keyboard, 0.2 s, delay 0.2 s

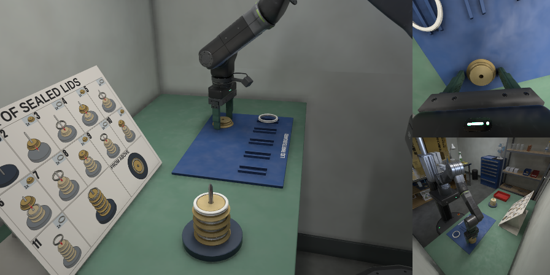R 40 444 1029, 0 100 -1, -48 0 -88, 80. Base. Camera 1226, -2 44 90, 100 4 0

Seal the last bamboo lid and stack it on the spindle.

> d1 r13
